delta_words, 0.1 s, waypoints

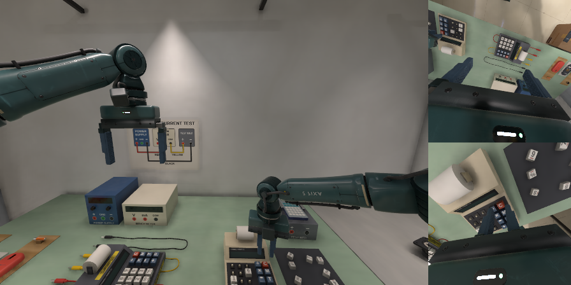R 161 427 412, 0 100 0, 96 0 -28, 24. L -183 108 353, 0 100 0, -100 0 -5, 110. Base. Camera 515, 0 20 98, 100 0 0

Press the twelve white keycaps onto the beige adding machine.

R right 90 down 30 away 40 cw 23 L down 1 B500500500
